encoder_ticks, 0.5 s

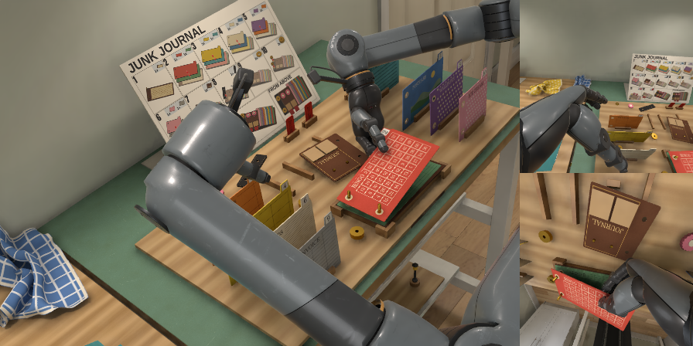R joints 55 45 -57 80 -67 95 -96, 435 -10 879, -75 64 -16, 8 -15 -99, 0, tips 17 39 124, 24 56 125, 6 54 125, -13 51 120. L joints 11 74 25 91 -82 87 -154, 503 377 1087, -2 -61 -79, -98 -12 12, 96, tips 17 13 122, 29 -106 123, 6 -107 125, -18 -107 121. Torso joints 556. Base. Camera 58 865 1581, 49 -63 -61, -84 -52 -14
2671,2557,1402,2955,1285,3132,954,0,17,39,124,24,56,125,6,54,125,-13,51,120,2169,2887,2331,3080,1118,3036,291,96,17,13,122,29,-106,123,6,-107,125,-18,-107,121,556,0,0,2048

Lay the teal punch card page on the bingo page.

2671,2557,1402,2955,1285,3132,954,9,17,34,123,24,60,125,6,60,125,-13,59,120,2169,2887,2331,3080,1118,3036,291,96,17,13,122,29,-106,123,6,-107,125,-18,-107,121,556,0,0,2048
